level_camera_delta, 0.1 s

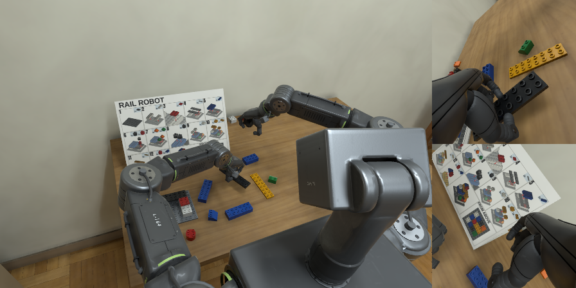R 148 598 789, 0 100 0, -73 0 69, 26, tips 13 13 91, 13 66 91, 5 37 62, -8 34 55, -18 33 50. L 100 741 689, 0 100 0, -67 0 -74, 16, tips 14 -20 91, 14 -60 91, 5 -38 52, -9 -36 47, -18 -36 42. Base. Camera 789, 3 64 76, 100 -4 0

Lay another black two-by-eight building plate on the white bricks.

R500500500500500500499t499499500i500500500m500500500r500500499l500500500 L475495480500486498485t500491496i502510496m500500500r500500500l500500500 B500500500
